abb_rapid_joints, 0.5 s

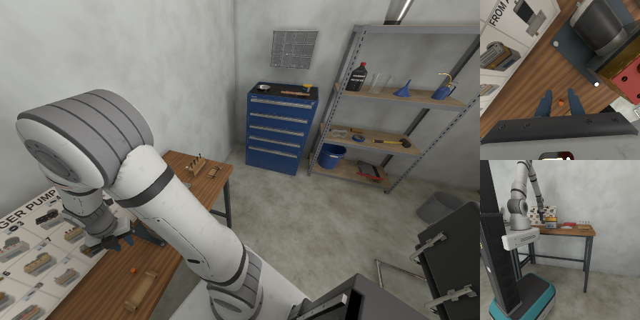R joints -22 20 123 0 37 45, 454 159 891, 0 0 -100, -38 -92 0, 30. Torso joints 455. Base. Head -51 40. Camera -22 84 1496, 48 -59 -64, -77 -63 0
MoveAbsJ [-22.1,20.0,123.2,-0.5,36.6,45.0], vmax, fine, tool0;
g_MoveTo 30.4;
Set_torso [455.0];
Set_base [0.0,0.0,0.0];
Set_head [-50.8,40.1];

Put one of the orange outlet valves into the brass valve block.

MoveAbsJ [-29.1,20.8,131.7,0.1,27.5,51.5], vmax, fine, tool0;
Set_base [-0.1,0.0,0.0];
